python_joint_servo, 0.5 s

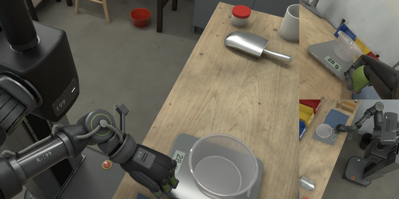R joints 140 66 46 144 -131 -66 87, 450 -94 28, 28 0 -96, 96 0 28, 0, tips 23 45 78, 21 52 110, 6 50 70, -12 46 64, -27 44 58. Torso joints 683. Camera 541 -370 696, -27 56 -79, 91 42 -1
arm.servo_j([2.448, 1.160, 0.808, 2.507, -2.282, -1.145, 1.515])
arm.gripper.move(0.000)
arm.move_thumb(0.023, 0.045, 0.078)
arm.move_index(0.021, 0.052, 0.110)
arm.move_middle(0.006, 0.050, 0.070)
arm.move_ring(-0.012, 0.046, 0.064)
arm.move_little(-0.027, 0.044, 0.058)
torso.move(0.683)

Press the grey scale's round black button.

arm.servo_j([2.435, 1.157, 0.798, 2.506, -2.304, -1.139, 1.525])
arm.move_thumb(0.023, 0.047, 0.077)
arm.move_index(0.020, 0.053, 0.110)
